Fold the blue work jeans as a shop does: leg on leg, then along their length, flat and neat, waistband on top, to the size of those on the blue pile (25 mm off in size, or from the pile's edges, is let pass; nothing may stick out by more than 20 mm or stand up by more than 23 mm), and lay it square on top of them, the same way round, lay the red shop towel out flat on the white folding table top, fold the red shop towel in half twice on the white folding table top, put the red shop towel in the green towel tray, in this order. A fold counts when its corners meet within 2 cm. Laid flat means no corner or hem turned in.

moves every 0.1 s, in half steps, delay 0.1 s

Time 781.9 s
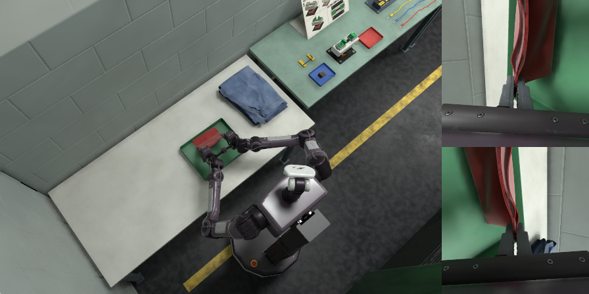C568 R506999477449563559463422550004e623968449 L475999455461563567536578448005e492983328

R510508492 L508508491
R510508492501500498500 L508506488499498502500
R510508492 L508506488
R508508491500498500500 L508508488
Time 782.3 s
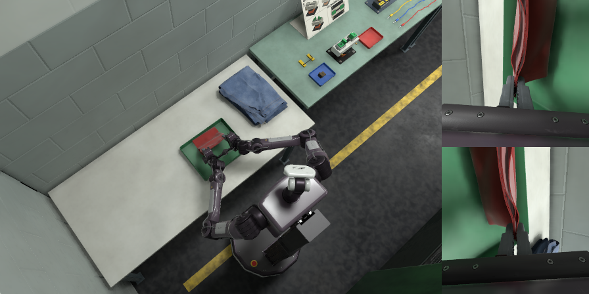C568 R507999476449563558462422550004e624968448 L477999454460563567536578448005e492983327

R508508491 L508510491498498499500
R508508491 L508508491
R508510491 L507510490
R507510490 L507512490
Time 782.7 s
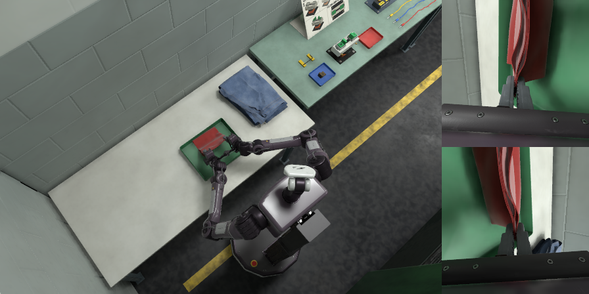C568 R509999474448563558462422550004e626968448 L479999452460563566537577448005e493983326

R507510490499498497500 L508510488
R508508491 L508508488498498499500
R508508491 L508508491
R508510491 L508508491
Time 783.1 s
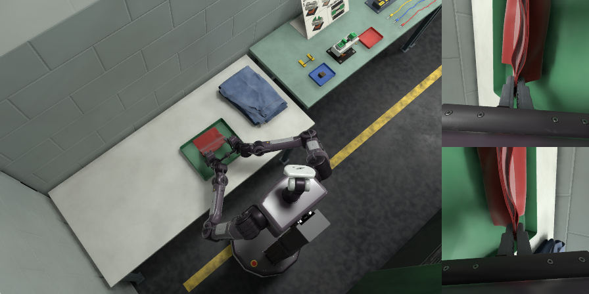C568 R511999472448564557461423550004e627969448 L481999450460564565538577448005e493983324

R508512491498500499500 L510508490
R508510491 L511506488
R504504493
R502500497 L502500497500498500500
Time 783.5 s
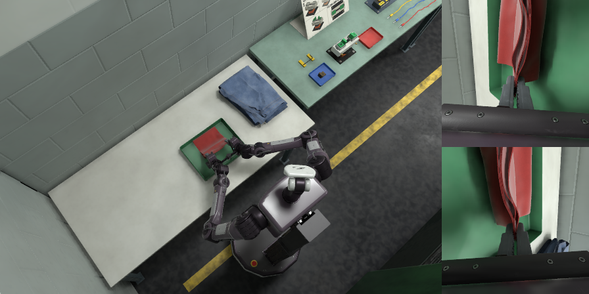C568 R512999471448564557460424551004e627969448 L482999448460564565537577448005e493983323

hold
L501498498
hold
hold
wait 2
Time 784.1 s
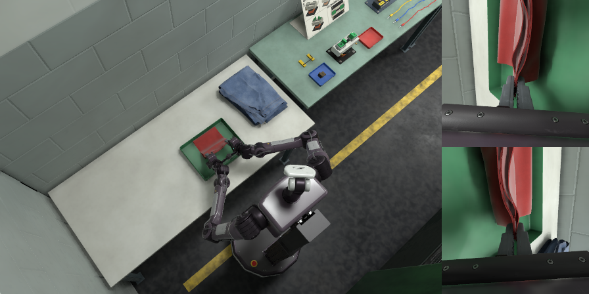C568 R512999471448564557460424551004e627969448 L482999448459564565538577448005e493984323

R503498499
hold
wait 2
R503502495 L504500493
R508504491500498500500 L507504490
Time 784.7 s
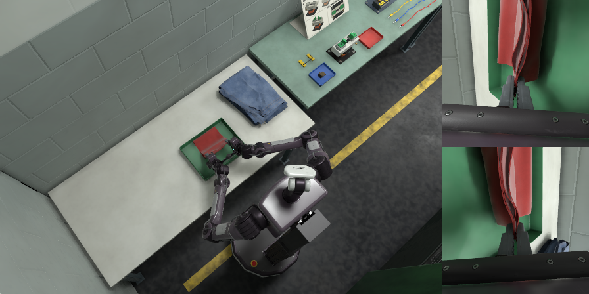C568 R512999471448564556460424551004e627969448 L482999448459564565538577448005e493984323

R510504490 L508506488
R508504491 L507504490
R508504491 L507504490
R508504491 L507506490
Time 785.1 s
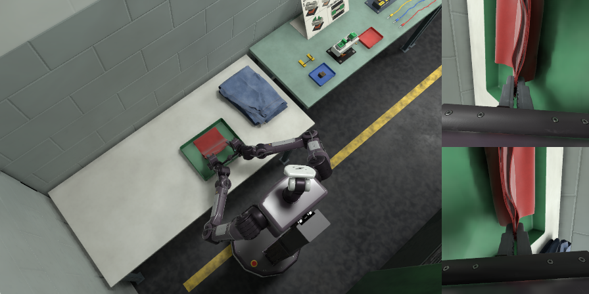C568 R514999469448564556460424550004e629969448 L484999446459564565538577448005e493984322

R508504491 L507504490
R508504491 L507502490500498500500
R507502493 L506502492
hold
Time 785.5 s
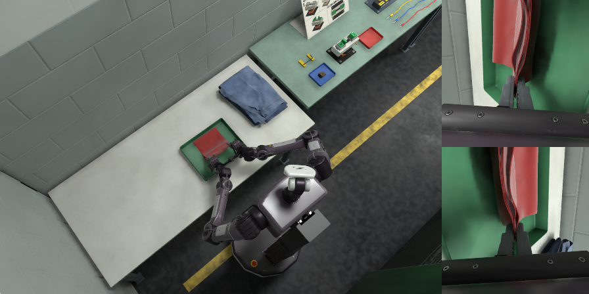C568 R515999467448564556460424551004e630969448 L485999444459564565539577449005e494984321

R503498499
hold
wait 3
R505502496 L503500492497500501500
R507504493 L507504490
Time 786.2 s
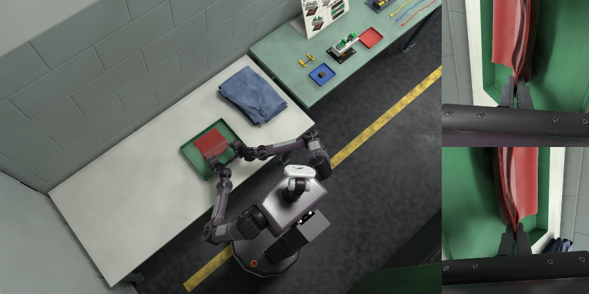C568 R515999467448564556460424551004e630969448 L486999444459564565538577449005e494984321

R508504491499500497500 L507506490498500499500
R510504492 L507504490
R510506492498500499500 L506504492498498499500
R511506491 L506506492
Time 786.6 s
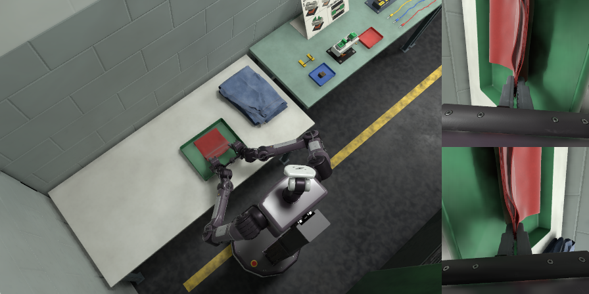C568 R517999466448565555459424551004e630969447 L487999442460565564539576448005e494984320

R510504492 L507506490497500501500
R510506492499500497500 L507506490497500501500
R510506492 L507506490
R507504493 L507506490498500499500
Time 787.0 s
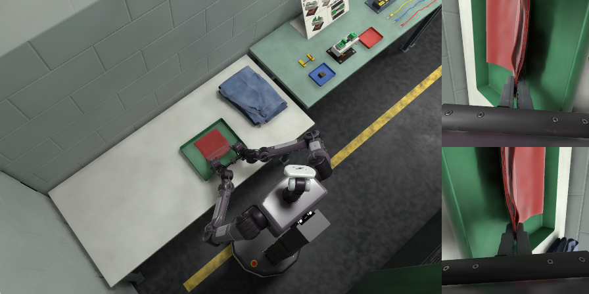C568 R519999464448566554458425552004e632969447 L489999441460566563539575447005e494984319

R505502496498502499500
L499500497498498499500
L499500497
hold
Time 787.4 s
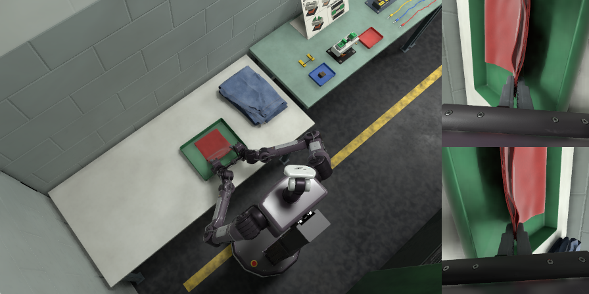C568 R519999463449567554458426553004e632969447 L489999440460567563540574447005e495984319

hold
R504500498499500497500 L502500494497500501500
R506502499 L502500489496500499500
R506504499498500496500 L505500489495498497500
R506506499496500495500 L505500489
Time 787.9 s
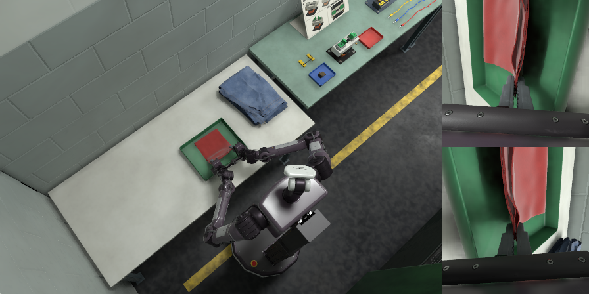C568 R519999463449568553457426553004e632969447 L490999440461568562540573445005e494984318

R506506499 L504500491497498498500
R503506499497500498500 L504502491494498498500
R503506499495500494500 L503506492492498494500
R506508499491500492500 L502510494490500493500
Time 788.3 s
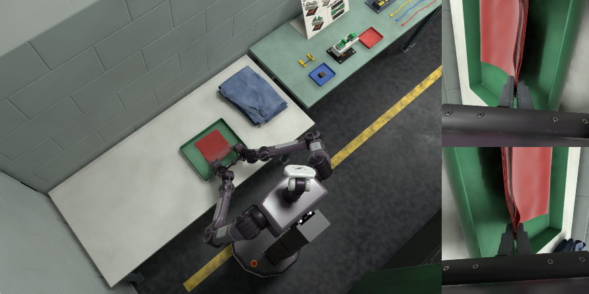C568 R520999463450570551456429554004e633970446 L491999438462570560543571444005e495985317

R507510497490500490500 L503512492490500493500
R507512497490502490500e492508494 L504512491490498493500
R504510498491502492500 L501510491488498492500
R504510498491502492500 L500510493488500492500
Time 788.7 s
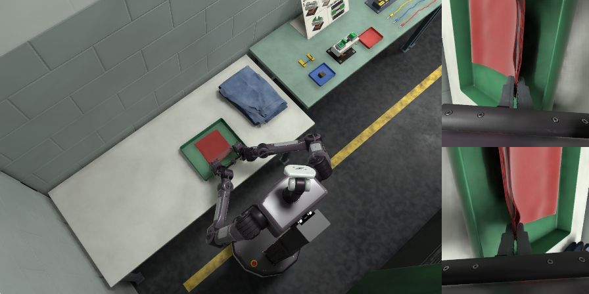C568 R520999462455577545451437560004e632972444 L492999437467577554547564439005e499987318

R505512496490500490500 L503512492488500492500
R505510496491500492500 L503510492490498493500
R506504499495502494500 L502506494493498496500
L501502496496500499500
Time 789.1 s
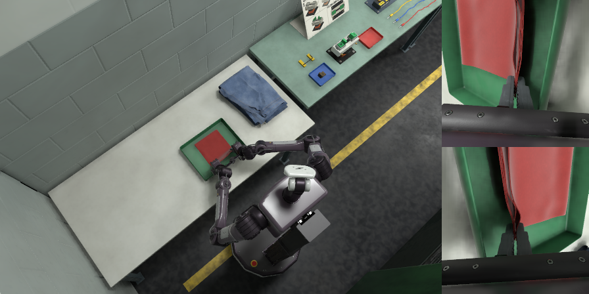C568 R521999462459582540448443564004e630974442 L492999436471582549550557435005e502988319

hold
R503500499
L499500497
R502502501 L498502499
R501502503503500499500 L497502501
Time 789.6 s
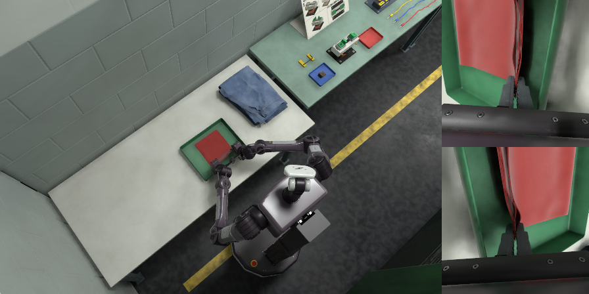C568 R521999462460583539448444564004e630975442 L493999436471583548550556434005e503989320

R499504504 L496502502502500501500
R499504504 L496504502
R499504504 L496506499
R499504504 L496506502
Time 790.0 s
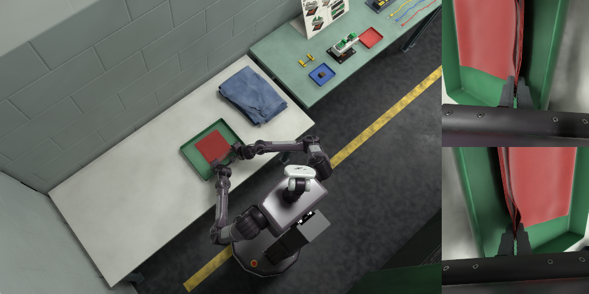C568 R520999462459582540448443564004e629974442 L492999437471582549550557435005e503989320

R498504506502500501500 L495504504
R499504504 L496504502
L497502501501498503500
hold
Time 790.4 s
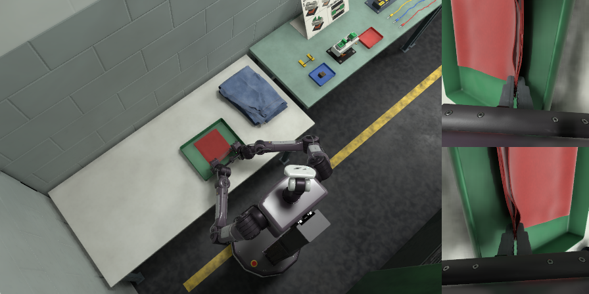C568 R520999463458582540448442563004e629974442 L491999438471582549550557435005e503989321

R502500501
L499500497498500499500
hold
hold
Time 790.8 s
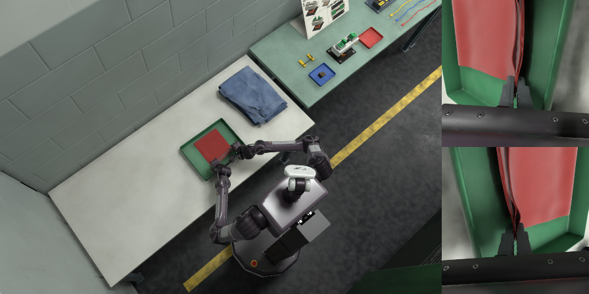C568 R520999463458581540448442563004e629974442 L491999438470582549550558435005e502988321

R502500501501502498515 L499502497500500500515
R502500501501502498510 L498500499500500500510
hold
L498500499
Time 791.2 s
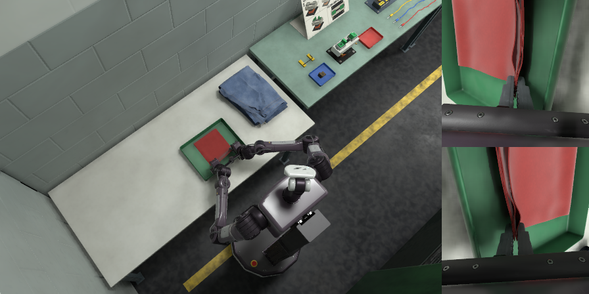C568 R520999464459581541449442563013e629974442 L491999438470582550550558435005e502988321

hold
hold
R499498497500500500506 L503498499500500500506
R498498499 L501496498
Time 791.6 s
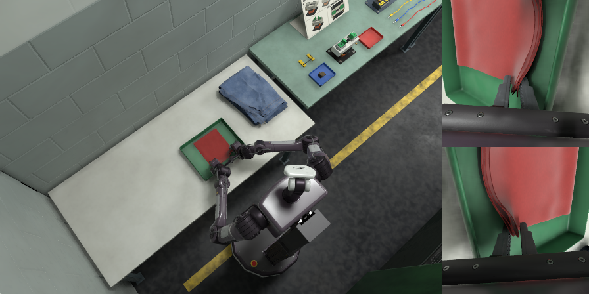C568 R520999464459582541448442563014e629974442 L491999438470582549550557435015e502988321

L500496500
R500496500
R500496500 L500498500
R500496500 L500496500
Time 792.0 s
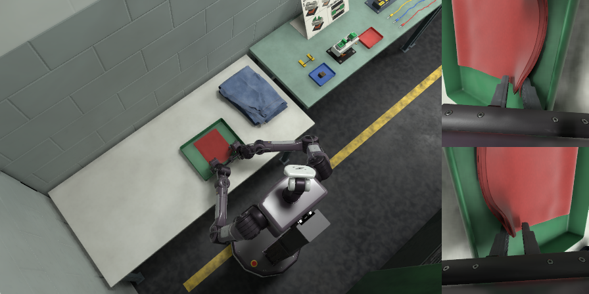C568 R519999464459582541448443563020e629974442 L490999438470582549550557435021e502988321

R501496498
R503492495 L504494498
R506490492 L505492496
R506490492 L503492495
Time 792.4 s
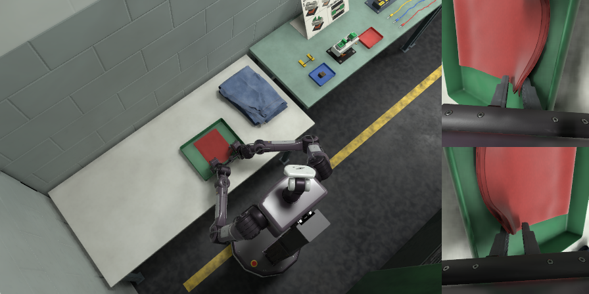C568 R520999464459582541448442563020e629974442 L491999439470582549550557435021e502988321

R507490493 L503490495
R504490493 L504490493
R504488493 L503490492
R504488493 L502490494
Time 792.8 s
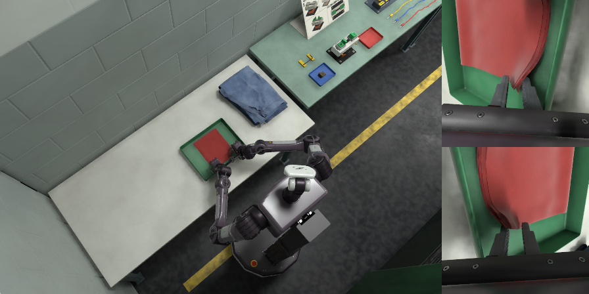C568 R521999462459582541448442563020e630974442 L492999438470582549550557435021e502988320

R504490493 L503490495
R504490493 L504492493
R506490495 L506492492
R506490495 L504492493
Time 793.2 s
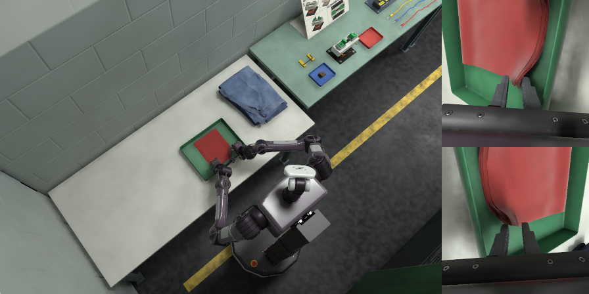C568 R522999461459582541448442563020e631974442 L492999436470582549550557435021e502988319

R506488492 L504490493
R506488492 L504490493
R504490493 L505490496
R506490492 L505488496
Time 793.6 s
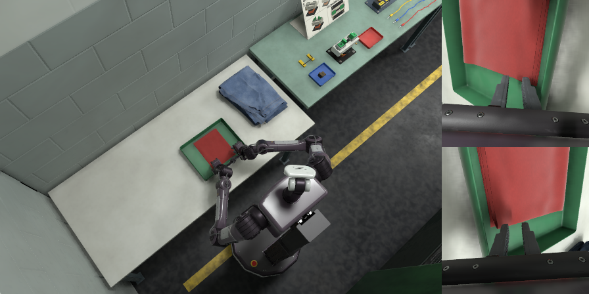C568 R523999460459582541448442563020e633974442 L493999435470582549550557435021e502988318

R506488492500500500504 L504488493500500500504
R507484490 L505484489
R511480488 L506480487
R511478488 L508478488
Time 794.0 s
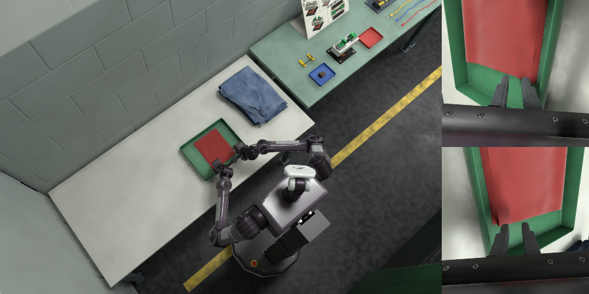C568 R524999458459582541448443563020e634974442 L494999434470582549550557435021e502988317

R510478490 L509478487
R510478490 L509478487
R509478487 L510478490
R506478487 L510478490
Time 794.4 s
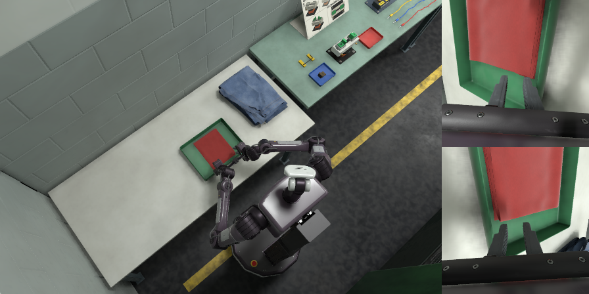C568 R526999456459582541448443564024e636974441 L496999431470582549550557435025e502988315

R507480490 L508480491
R504486493 L506488495
L502496497
hold
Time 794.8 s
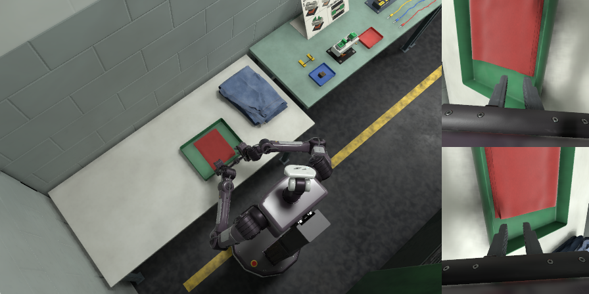C568 R527999454459582541448443563024e637975439 L497999430470582549550557435025e502988313

R501500498
R502496497500500500536 L502496497500500500536
R511478495502500501500 L505478489503500502500
R518462491505500503500 L505458482505500503500
R524456490505500503500 L504452476504500505500
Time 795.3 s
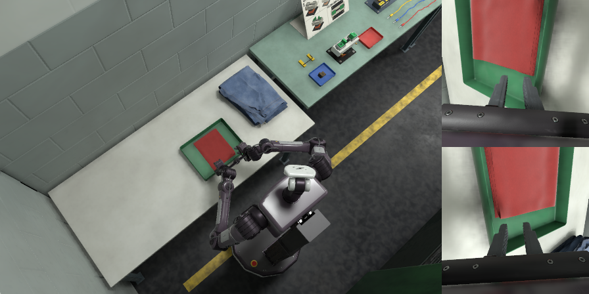C568 R528999454459581541448442563024e638976439 L498999430470581550550558435025e501987312

R523456491505500503500 L504454476504500505500
R522456493505500503500 L504454476505500503500
R523460491505500503500 L503458478505500503500
R516474494 L503474485
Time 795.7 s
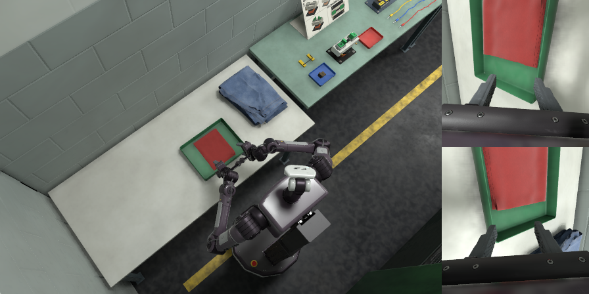C568 R533999452456579544450438561060e643975437 L498999424468579553548562437061e499985308

L502492494e488494504
Le482492509
Le482490512
Le485492512
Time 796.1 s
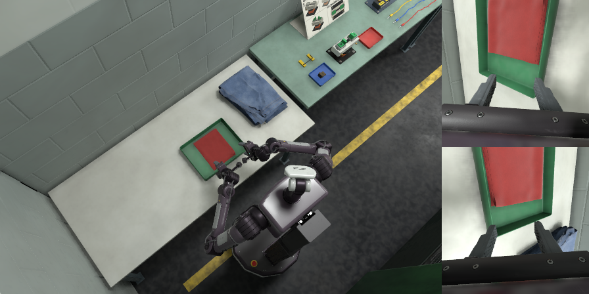C568 R535999452456578545451437560060e644976436 L499999423466577554547563438061e495983307

Le485492514
R507488493501500503540 L503488488502500501540
R518468491504500505540 L505468475503500502540
R531454487507500504540 L507454464505500503540
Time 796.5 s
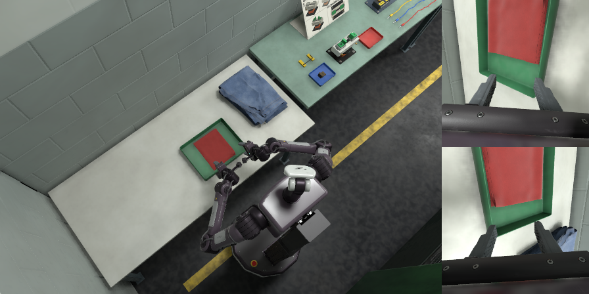C568 R535999452455577545451437560060e645976436 L498999422466577554547564438061e490980308

R538454483507500504540 L508452460507500504540
R538454483507500504533 L504452462505500506538
R537454489507500504500 L502452465505500506500e510500478
R533456491505500503500 L502454468507500504500
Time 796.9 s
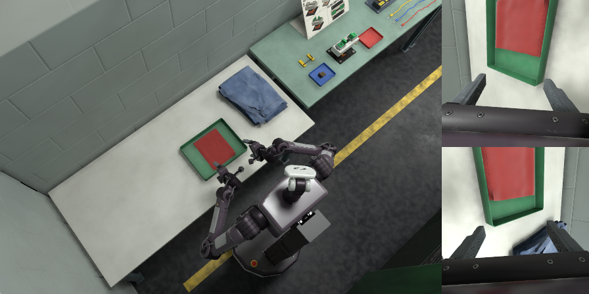C568 R543999448452573549454432557106e651977431 L500999414464574557544568441101e491979301

R530460491505500503500 L502458468505500503500
R528464490505502503500 L504462469505500503500e541520486
R521474495e486526449 L505476479e532520502
Re489512480 L501492491
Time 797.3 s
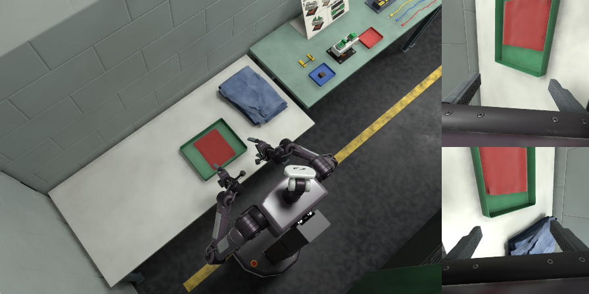C568 R550990446450570551456428554110e651986413 L501989406462569561542572445110e499981296

Re496504499
Re499504502
Re499502502
Re499502502 Le503504502
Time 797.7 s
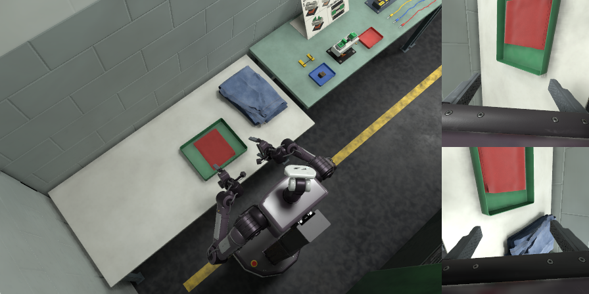C568 R550989447450570552456428554110e650986412 L500989406462570561542572444110e499982296

Re499502502
Re499502502
hold
hold
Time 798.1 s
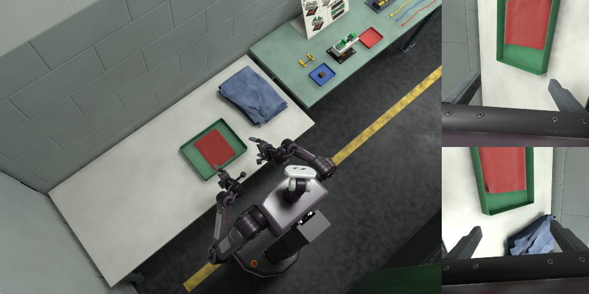C568 R551989447450570552456428554110e650986412 L500989406462570561542572444110e499982296

hold
hold
hold
hold
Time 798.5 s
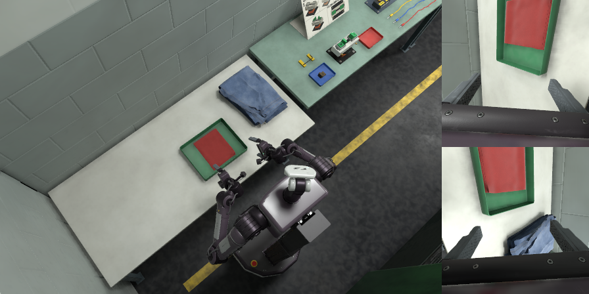C568 R550989447450570552456428554110e650986413 L500989406462570561542572444110e499982296

hold
hold
hold
hold
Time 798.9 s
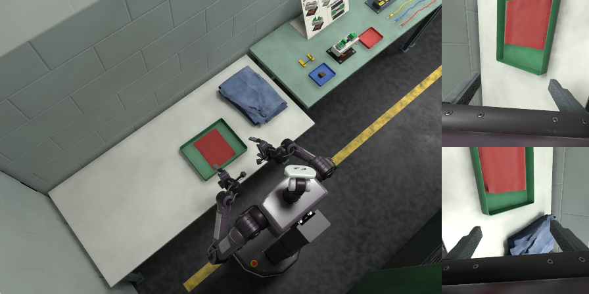C568 R550989447450570552456428554110e650986412 L500989406462570561542572444110e499982296

done
